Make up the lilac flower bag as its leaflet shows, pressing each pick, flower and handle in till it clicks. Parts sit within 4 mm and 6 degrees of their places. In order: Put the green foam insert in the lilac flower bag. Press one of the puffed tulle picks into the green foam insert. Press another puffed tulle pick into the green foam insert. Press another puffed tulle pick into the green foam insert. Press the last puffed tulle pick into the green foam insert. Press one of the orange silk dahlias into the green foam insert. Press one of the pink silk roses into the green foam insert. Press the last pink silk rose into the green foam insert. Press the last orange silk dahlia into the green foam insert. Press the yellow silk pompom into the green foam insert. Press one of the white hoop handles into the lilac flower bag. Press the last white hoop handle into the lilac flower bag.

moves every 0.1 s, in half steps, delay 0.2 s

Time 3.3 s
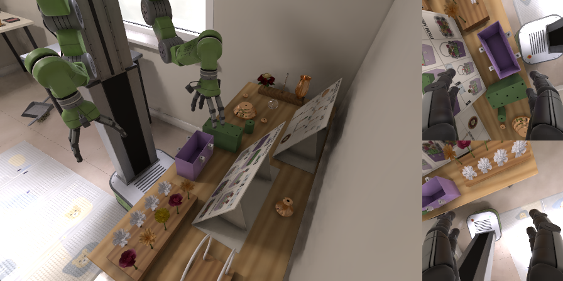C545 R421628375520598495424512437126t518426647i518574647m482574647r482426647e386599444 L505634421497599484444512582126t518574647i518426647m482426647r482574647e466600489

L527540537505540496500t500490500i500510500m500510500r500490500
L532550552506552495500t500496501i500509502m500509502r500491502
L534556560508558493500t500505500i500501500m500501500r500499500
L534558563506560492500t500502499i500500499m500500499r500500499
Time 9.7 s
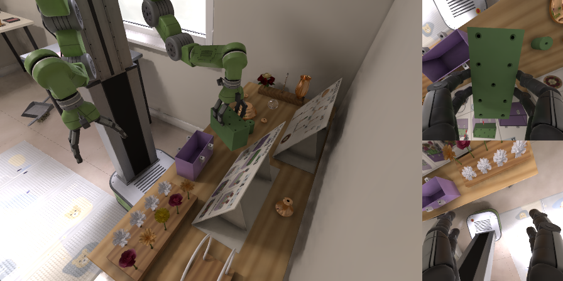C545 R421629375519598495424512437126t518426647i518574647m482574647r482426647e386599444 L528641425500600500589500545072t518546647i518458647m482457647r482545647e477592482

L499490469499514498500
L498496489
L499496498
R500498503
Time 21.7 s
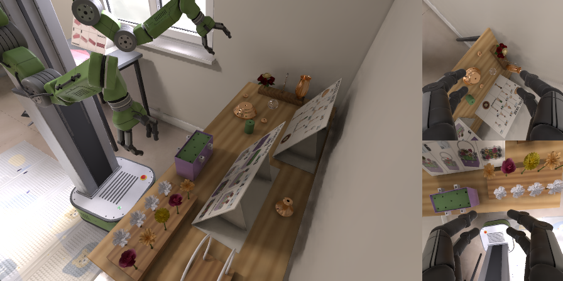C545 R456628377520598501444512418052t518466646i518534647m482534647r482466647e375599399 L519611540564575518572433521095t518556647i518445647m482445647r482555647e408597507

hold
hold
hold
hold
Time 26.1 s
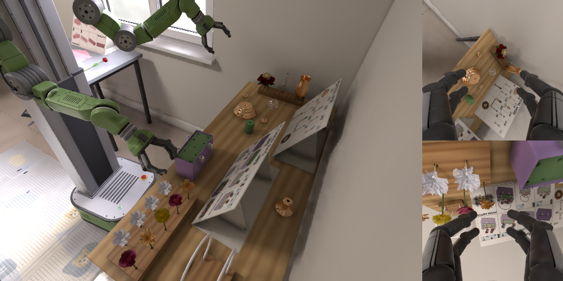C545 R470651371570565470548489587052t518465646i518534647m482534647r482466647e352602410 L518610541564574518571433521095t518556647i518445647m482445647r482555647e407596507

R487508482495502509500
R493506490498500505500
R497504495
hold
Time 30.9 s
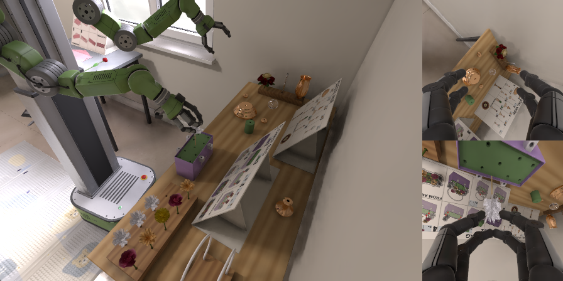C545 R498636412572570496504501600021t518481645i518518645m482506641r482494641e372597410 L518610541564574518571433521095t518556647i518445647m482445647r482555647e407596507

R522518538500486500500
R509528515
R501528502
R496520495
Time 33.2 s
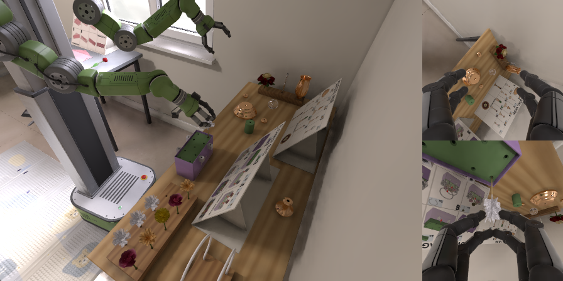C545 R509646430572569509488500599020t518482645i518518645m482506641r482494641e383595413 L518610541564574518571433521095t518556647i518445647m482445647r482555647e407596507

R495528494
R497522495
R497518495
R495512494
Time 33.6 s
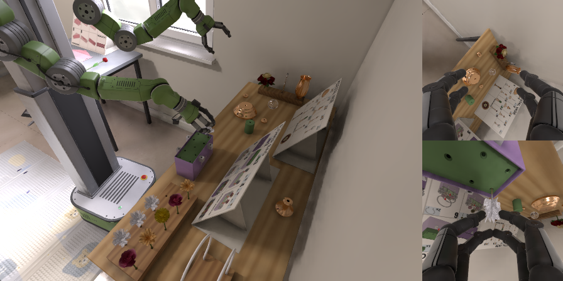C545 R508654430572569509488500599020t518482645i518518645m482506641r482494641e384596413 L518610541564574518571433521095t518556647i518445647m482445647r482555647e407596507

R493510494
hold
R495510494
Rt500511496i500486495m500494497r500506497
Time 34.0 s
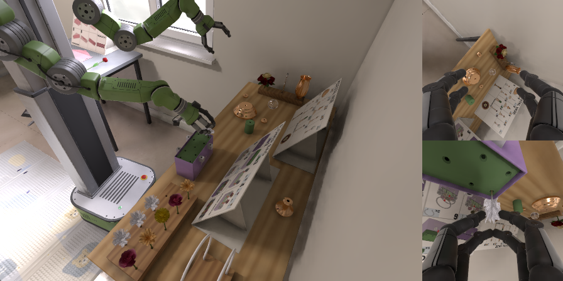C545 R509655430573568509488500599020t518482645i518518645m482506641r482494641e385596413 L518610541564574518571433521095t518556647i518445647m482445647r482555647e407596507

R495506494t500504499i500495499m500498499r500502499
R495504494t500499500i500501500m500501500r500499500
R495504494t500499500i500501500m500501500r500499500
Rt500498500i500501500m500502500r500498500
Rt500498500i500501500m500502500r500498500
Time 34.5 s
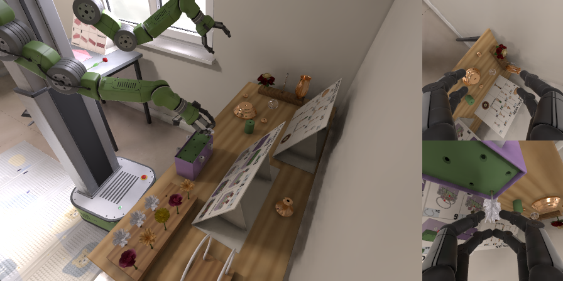C545 R509655430572568509488500599025t518479645i518520645m482507642r482493642e385596413 L518610541564574518571433521095t518556647i518445647m482445647r482555647e407597507

Rt500494500i500505500m500508501r500492501
Rt500490500i500510500m500517503r500483503
Rt500491501i500510501m500517504r500483504
Rt500497501i500505501m500513503r500487503
R496498495m500507502r500493502
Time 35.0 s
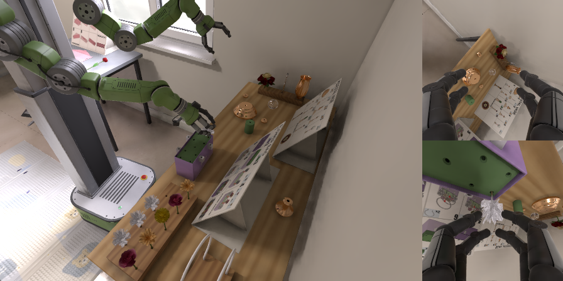C545 R508656430572569509488500599040t518471646i518527646m482519644r482481644e385596413 L518610541564574518571433521095t518556647i518445647m482445647r482555647e407596507

R496482495m500504501r500496501
R495466494500502500500t500498500i500502500m500506501r500494501
R489462481501506502500t500496500i500504500m500506500r500494500
R477466464501510502500m500505500r500495500
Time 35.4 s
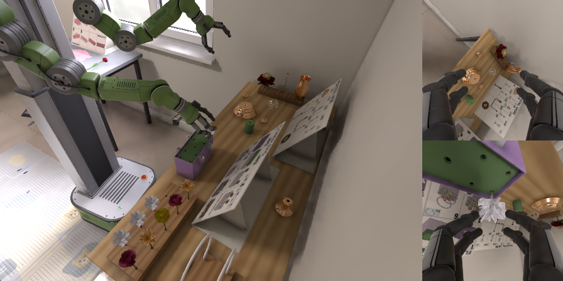C545 R508654430572569509488500599044t518470647i518530647m482528646r482472646e384596413 L518610541564574518571433521095t518556647i518445647m482445647r482555647e407596507

R462486443501516502500
R451508424501524502500
R447518414501528502500
R443520412501528502500
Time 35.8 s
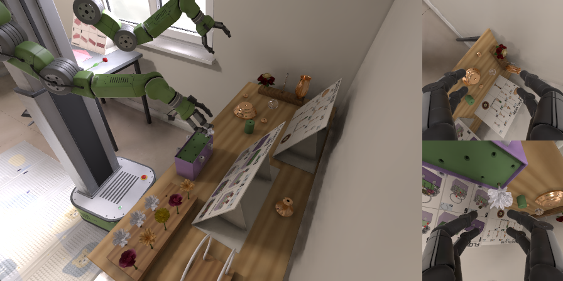C545 R503647421572569502498500600051t518466647i518534646m482534646r482466646e376598411 L518610541564574518571433521095t518556647i518445647m482445647r482555647e407596507

R444520414500528500500
R444522414499528503500
R444520414499528503500
R444520414501528502500
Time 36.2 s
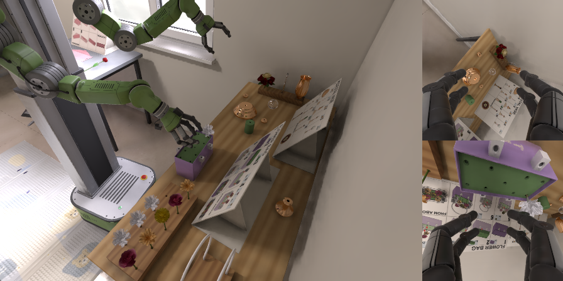C545 R492650405571569489517499599052t518466647i518534646m482534646r482466646e368599410 L518610541564574518571433521095t518556647i518445647m482445647r482555647e407596507

R443522412501528502500
R443522412501528502500
R444520414501528502500
R446520413499528503500
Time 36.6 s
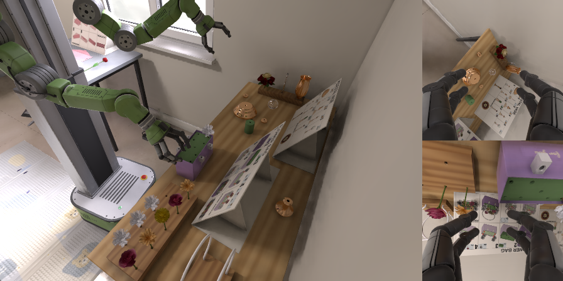C545 R480654386566570474537499593052t518466647i518534646m482534646r482466646e360601409 L518610541564574518571433521095t518556647i518445647m482445647r482555647e407596507

R446522413500526504500
R447522414502526504500
R451520424501526502500
R458518434501522502500
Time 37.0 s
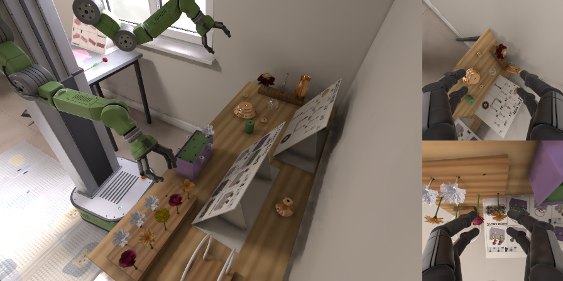C545 R468657367559571461556499583052t518466647i518534646m482534646r482466646e356601409 L518610541564574518571433521095t518556647i518445647m482445647r482555647e407596507

R469514453501514502500
R481510469501508502500
R490508483499506503500
hold
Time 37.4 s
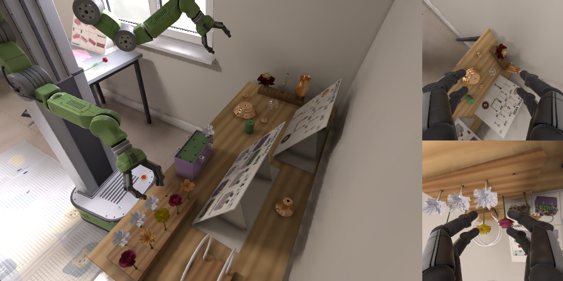C545 R459660353552572453568499573052t518466647i518534646m482534646r482466646e355602408 L518610541564574518571433521095t518556647i518445647m482445647r482555647e407596507

hold
hold
hold
hold
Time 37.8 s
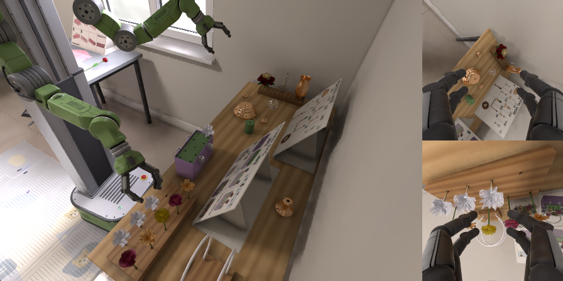C545 R458661351550572451570500571052t518466647i518534646m482534646r482466646e356602408 L518610541564574518571433521095t518556647i518445647m482445647r482555647e407596507

R499504498
hold
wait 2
R501516493
R504528489503498501500
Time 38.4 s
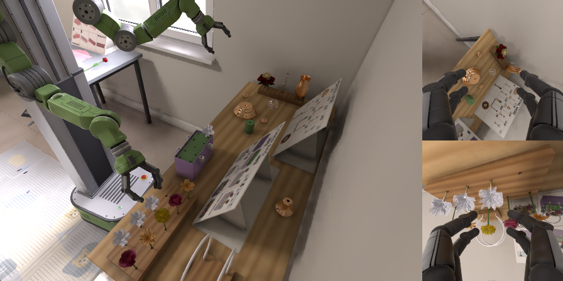C545 R458661352550572451570500571052t518466647i518534646m482534646r482466646e356602408 L518610541564574518571433521095t518556647i518445647m482445647r482555647e407596507

R507536486
R508536485
R505532487
R502524490
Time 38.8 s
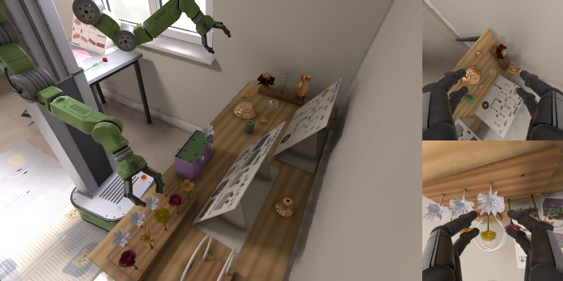C545 R459666350550572452570500571052t518466647i518534646m482534646r482466646e358602407 L518610541564574518571433521095t518556647i518445647m482445647r482555647e407596507

R499514494
hold
hold
Rt500503500i500497500m500497500r500503500
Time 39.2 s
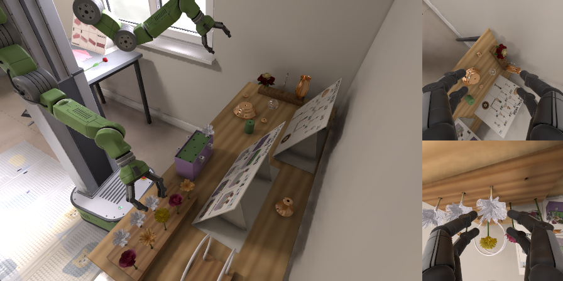C545 R460670349550572452570500571052t518466647i518534646m482534646r482466646e361603405 L518610541564574518571433521095t518556647i518445647m482445647r482555647e407596507

Rt500508500i500492500m500492500r500508500
Rt500512500i500488500m500488500r500512500
Rt500512500i500488500m500488500r500512500
Rt500499500i500501500m500488500r500512500
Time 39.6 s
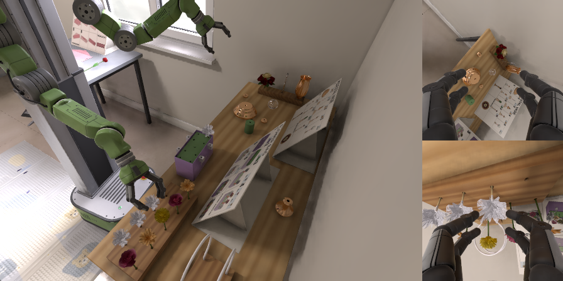C545 R460669349550572452570500571041t518472647i518529647m482527647r482473647e361603405 L518610541564574518571433521095t518556647i518445647m482445647r482555647e407596507

Rt500504498i500493498m500497499r500503499
R498506496t500510496i500483495m500492496r500508496
Rt500518494i500476492m500485493r500515493
Rt500518494i500475491m500484493r500516493
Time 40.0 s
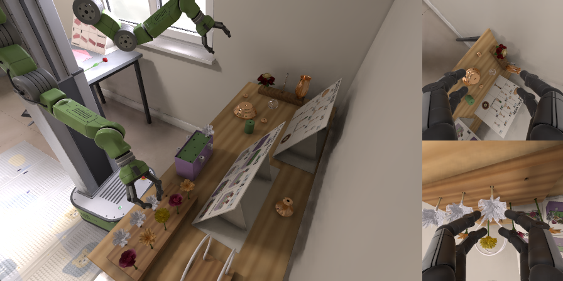C545 R460669349550572452570500571039t518473647i518529647m482518646r482482646e361603405 L518610541564574518571433521095t518556647i518445647m482445647r482555647e407596507

Rt501519494i500474491m500488495r500512495
Rm500495498r500505498
hold
R498500496t500516495i500477492
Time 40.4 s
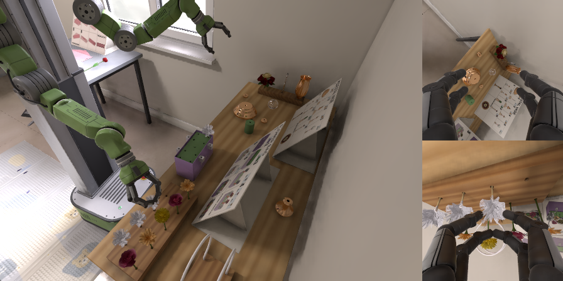C545 R460670349550572452570500571032t518477646i518525646m482506640r482494640e361603405 L518610541564574518571433521095t518556647i518445647m482445647r482555647e407596507

R498484496
R499464498
R502440504501496502500
R508420512500494500500
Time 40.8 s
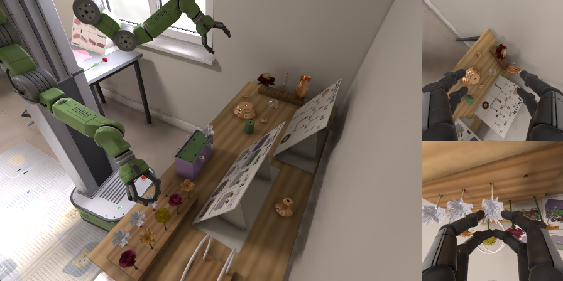C545 R460666349550572452570500572026t519480646i518522646m482506641r482494641e360602406 L518610541564574518571433521095t518556647i518445647m482445647r482555647e407596507

R520426533502486499500
R534442555503478501500
R543458568501472502500t500516495i501479493m500492498r500508498
R549470576501470502500
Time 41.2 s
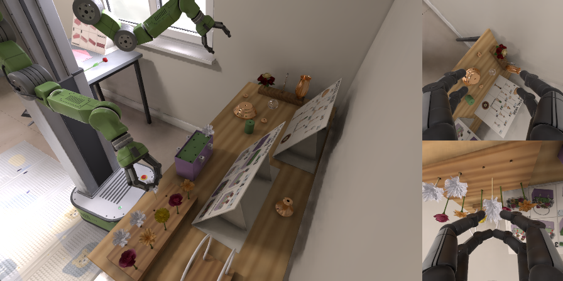C545 R464650355554572456564499576023t519481646i518520645m482506641r482494641e357600407 L518610541564574518571433521095t518556647i518445647m482445647r482555647e407596507

R550478578503468501500
R550476578502468499500
R548476579500468500500
R548474579500470500500
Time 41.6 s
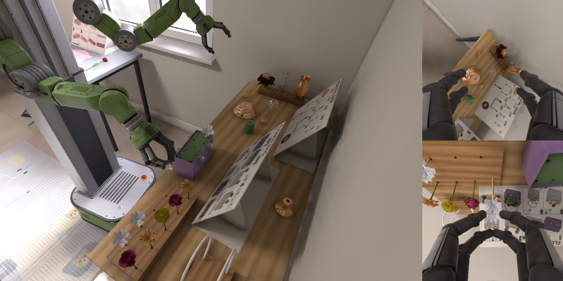C545 R475643372561572468546500589021t519483646i518519645m482506642r482494642e359599408 L518610541564574518571433521095t518556647i518445647m482445647r482555647e407596507

R547476573503470501500
R541482565503472501500i501480492m500492496r500508496
R531498547502480499500
R519514531502486499500i501480492
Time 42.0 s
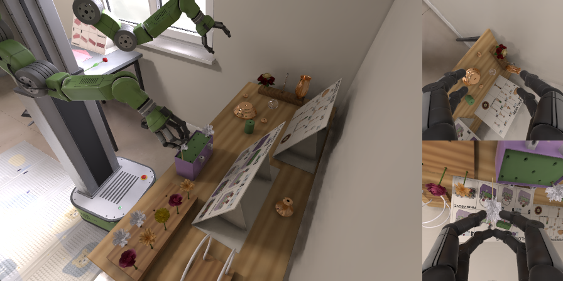C545 R486637390567572482526500597020t519483646i518519645m482506642r482494642e364597408 L518610541564574518571433521095t518556647i518445647m482445647r482555647e407596507

R509526514i501480492
R500528500i501480492
R497518495i502480492
Ri502480492
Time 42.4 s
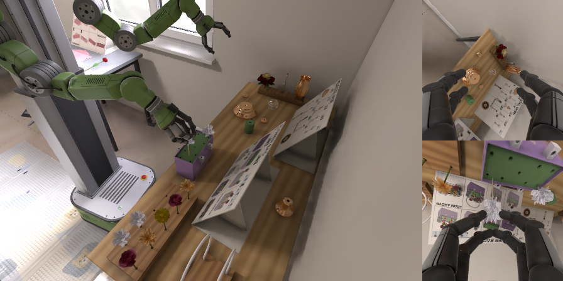C545 R490640397568572488518500598019t519483646i518519645m482506642r482494642e368597408 L518610541564574518571433521095t518556647i518445647m482445647r482555647e407596507

Ri502480492
Ri502480492
Ri502480492
Ri502480492
Ri502480492
Ri502480492
R495504494i502480492
Ri502480492
Rt499514494i502480492
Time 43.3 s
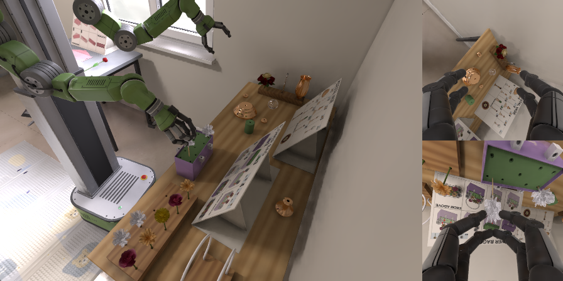C545 R490641397569572488518499598019t519483646i518519645m482506642r482494642e368597408 L518610541564574518571433521095t518556647i518445647m482445647r482555647e407596507

Ri502480492
R502506490i502480492
R507510481498500501500i502480492
R506514480i502480492
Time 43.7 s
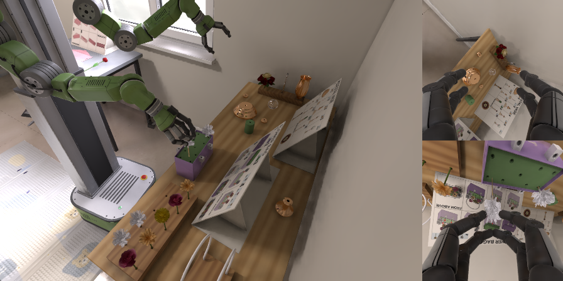C545 R490641396569572488518499598019t518483646i518519645m482506642r482494642e368597408 L518610541564574518571433521095t518556647i518445647m482445647r482555647e407596507

R502518486498498501500i502480492
R500522491i502480492
R497528495i502480493
R496534497i502480493
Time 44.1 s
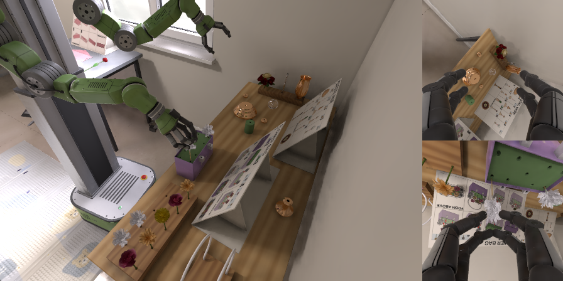C545 R492643394568572487518501598019t518483646i518519645m482506642r482494642e369597407 L518610541564574518571433521095t518556647i518445647m482445647r482555647e407596507

R496544497i502480492
R498540496i502480492
R497534495i502480492
R497526495i502480492
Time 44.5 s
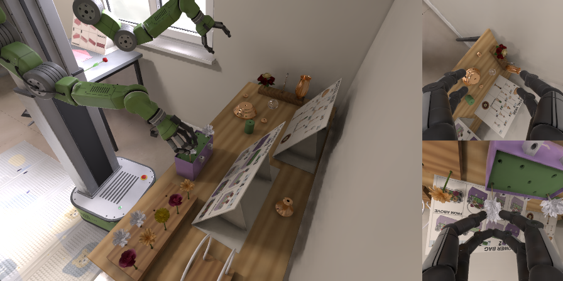C545 R492651393568572487517501598019t518483646i518519646m482506642r482494642e370599407 L518610541564574518571433521095t518556647i518445647m482445647r482555647e407596507

R496522495i502480492
R496516497i502480492
Ri502481492
R496510495501500502500i502481493
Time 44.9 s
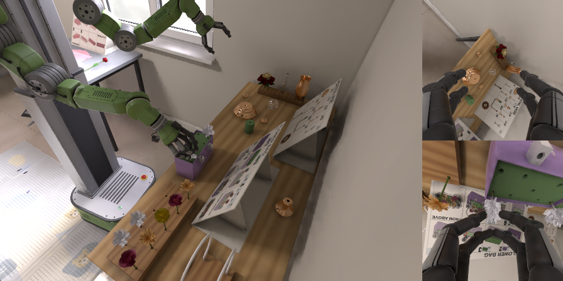C545 R492656393569572487518501598019t518483646i518518645m482506642r482494642e371599407 L518610541564574518571433521095t518556647i518445647m482445647r482556647e407596507

Ri502481493
Ri502481493
R496508495t500507497i501490497m500496498r500504498
R494506496t501500500i500499500m500499500r500501500
R496504495t500499500i500501500m500501500r500499500
Rt500499500i500501500m500502500r500498500
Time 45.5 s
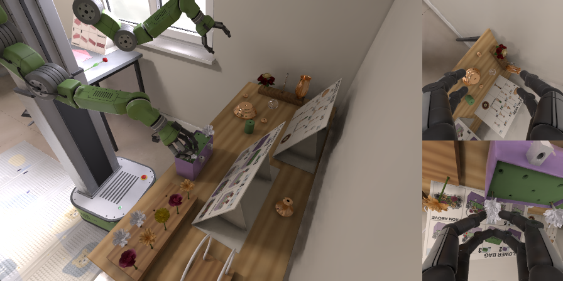C545 R492656393568572487518501598020t518483646i518518645m482506642r482494642e371599407 L518610541564574518571433521095t518556647i518445647m482445647r482555647e407596507

Rt500499500i500502500m500502500r500498500
Rt500498500i500502500m500503500r500497500
Rt500492500i500509500m500514502r500486502
Rt501488499i500512500m500518503r500482503
Rt501491500i500509500m500516503r500484503
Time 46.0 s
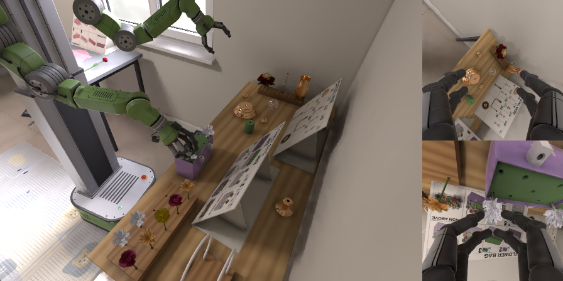C545 R492656393568572487518501598031t518477646i518524646m482512643r482488643e371599407 L518610541564574518571433521095t518556647i518445647m482445647r482555647e407596507

Rt500497500i500502500m500510502r500490502
Ri500498500m500505501r500495501
Rm500503501r500497501
R496492497
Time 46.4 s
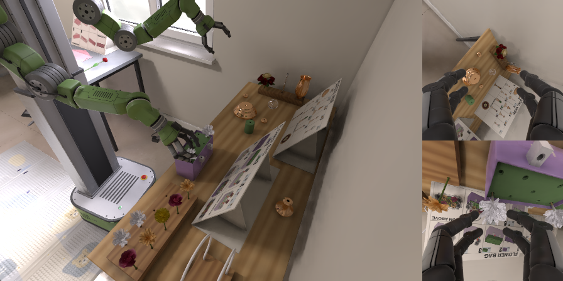C545 R492656393568572487518501598046t518469646i518531646m482528646r482472646e371599407 L518610541564574518571433521095t518556647i518445647m482445647r482555647e407596507

R496474497t500501500
R493462490500502500500t500496500i500504500m500505500r500495500
R486460480500506500500m500505500r500495500
R481472474501508502500
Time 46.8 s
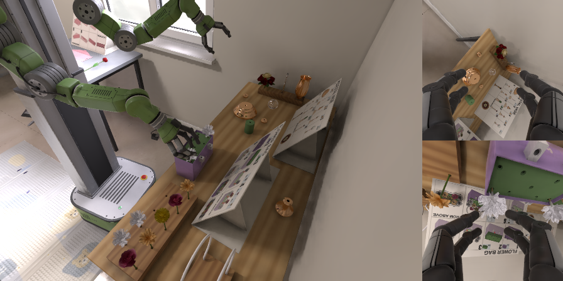C545 R491650393568572486518501598046t518469646i518531646m482530647r482470647e370599407 L518610541564574518571433521095t518556647i518445647m482445647r482555647e407596507

R480490472501508502500
R473506462500514500500
R461512445500520500500
R450518431500524500500
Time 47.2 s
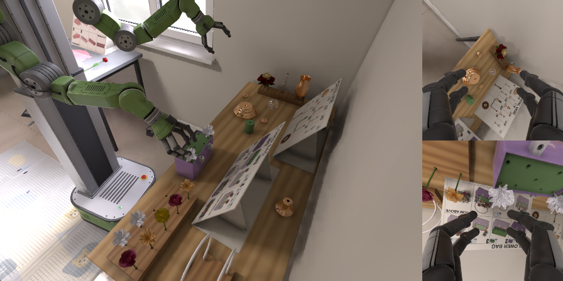C545 R488646388567572482524501597052t518466646i518534646m482534646r482466646e367598407 L518610541564574518571433521095t518556647i518445647m482445647r482555647e407596507

R444520422499530498500
R438526419499532498500
R438528419500532500500
R440530418500532500500
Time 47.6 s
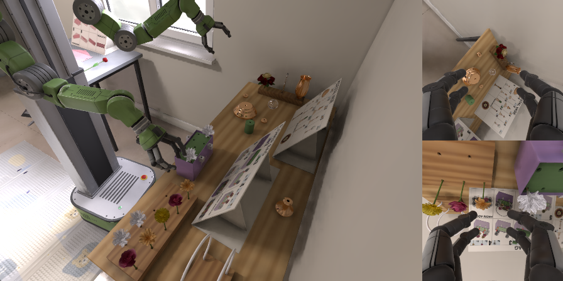C545 R477649374563571469543501590052t518466646i518534646m482534646r482466646e361599408 L518610541564574518571433521095t518556647i518445647m482445647r482555647e407596507

R441530417500530500500
R440530418498530501500
R440528418498532501500
R444528422500530500500
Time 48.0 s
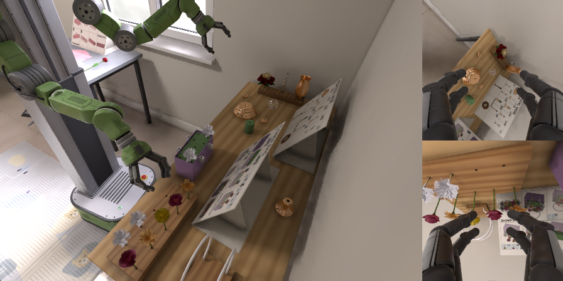C545 R463655356555570455563500578052t518466646i518534646m482534646r482466646e357601408 L518610541564574518571433521095t518556647i518445647m482445647r482555647e407596507

R450526431500526500500
R461520445500522500500
R473516462500514500500
R485512478501508502500
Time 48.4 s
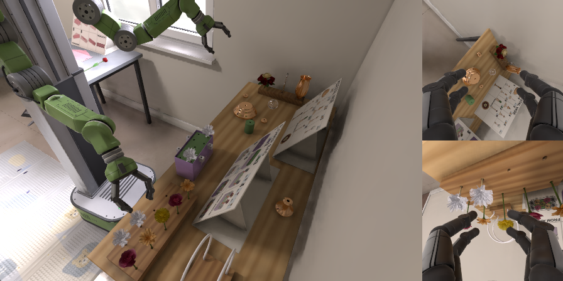C545 R452659340545570444578500562052t518466646i518534646m482534646r482466646e356601407 L518610541564574518571433521095t518556647i518445647m482445647r482555647e407596507

R493508490
hold
hold
R498504496
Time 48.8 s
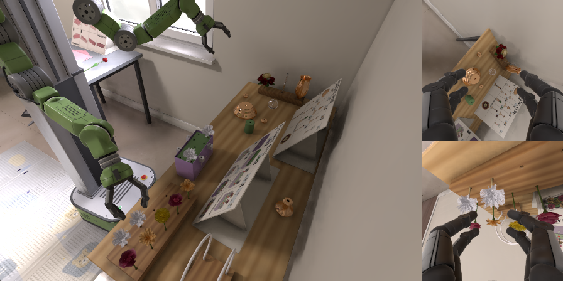C545 R449661336541570441582500558052t518466646i518534646m482534646r482466646e357602406 L518610541564574518571433521095t518556647i518445647m482445647r482555647e407596507

R499510494
R502520490
R506532489
R507538486
R507534486500498500500
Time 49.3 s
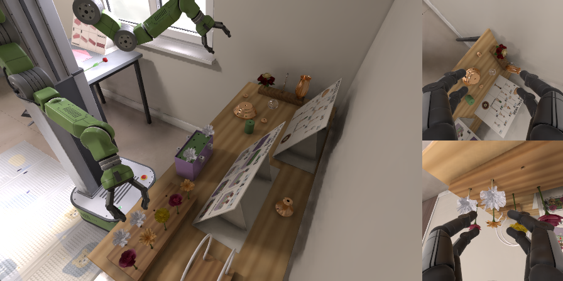C545 R449663335541570441582500558052t518466646i518534646m482534646r482466646e358602406 L518610541564574518571433521095t518556647i518445647m482445647r482555647e407596507

R504528489
R501520493
hold
hold
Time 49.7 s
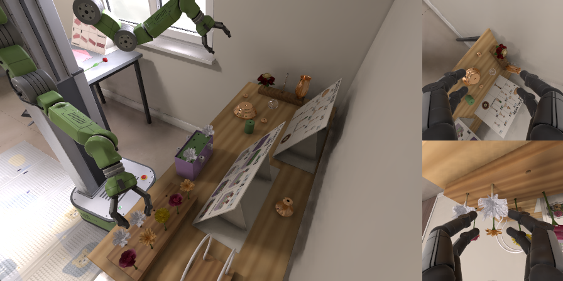C545 R451669333541569441581500558052t518466646i518534646m482534646r482466646e361603403 L518610541564574518571433521095t518556647i518445647m482445647r482555647e407596507

Rt500502500i500498500m500497500r500503500
Rt500508500i500492500m500492500r500508500
Rt500511500i500489500m500488500r500512500
Rt500511500i500489500m500488500r500512500
Rt500499500i500501500m500488500r500512500
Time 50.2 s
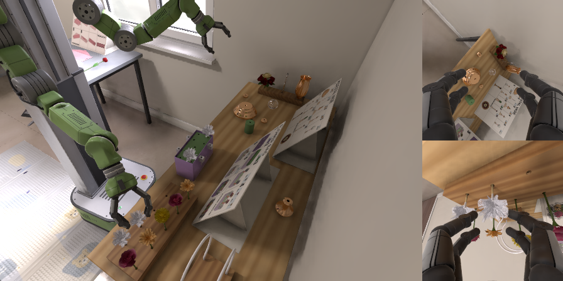C545 R451669333542569441581500558047t518468646i518532646m482531647r482469647e361603403 L518610541564574518571433521095t518556647i518445647m482445647r482555647e407596507

Rt500503499i500494499m500497499r500503499
Rt501510497i500485496m500491496r500509496
Rt500517495i500476493m500485493r500515493
Rt500517495i500476492m500484493r500516493
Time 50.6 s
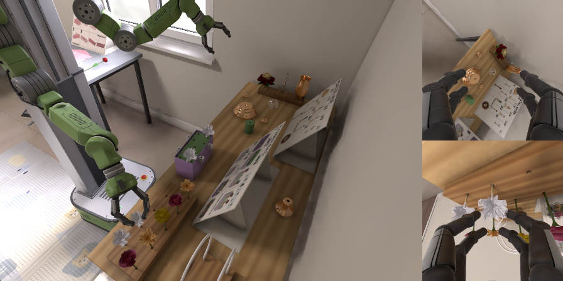C545 R451669333542569441581500558040t518472647i518529647m482518646r482482646e361603403 L518610541564574518571433521095t518556647i518445647m482445647r482555647e407596507

Rt500519494i500474491m500488495r500512495
Ri500474491
Rm500494498r500506498
R499502498
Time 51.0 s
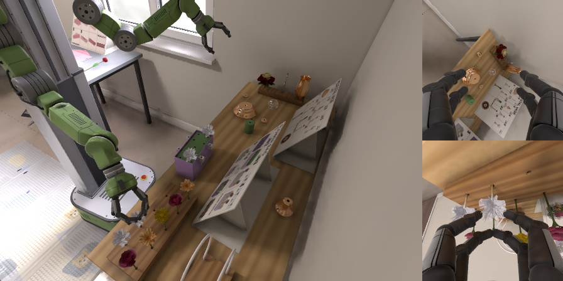C545 R451669333541569441581501558033t518476646i518525646m482506641r482494641e361603403 L518610541564574518571433521095t518556647i518445647m482445647r482555647e407596507

R499486498
R499462498
R502436504502498499500
R508420516502494499500i500480492
